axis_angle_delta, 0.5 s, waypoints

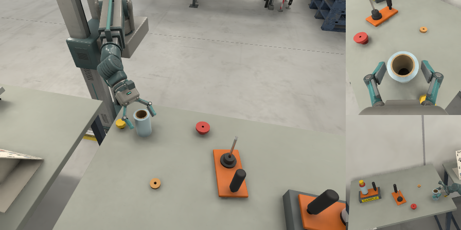R 382 -582 68, 64 -48 -60, -60 -80 0, 84. Camera 603 -1052 644, -16 66 -73, 97 22 0

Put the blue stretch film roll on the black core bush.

position: 0.0 0.0 -0.1; rotation: 0.51 0.86 0.06 0.1; gripper: 5.1
